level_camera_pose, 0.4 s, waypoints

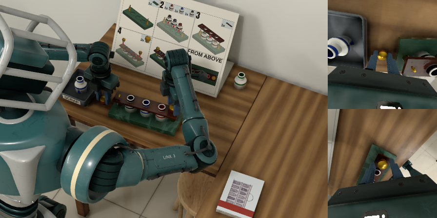R 56 1323 1158, -1 100 0, 34 0 -94, 41. L -181 1387 1247, 0 100 0, 85 0 -52, 26. Base. Camera 1412, 1 76 65, 100 -2 0
R514831539499600500534500406041 L455847562500600500585500448026 B500500500

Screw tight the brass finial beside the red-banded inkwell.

R514831539499600500575500434041 L455847562500600500585500448022 B500499500
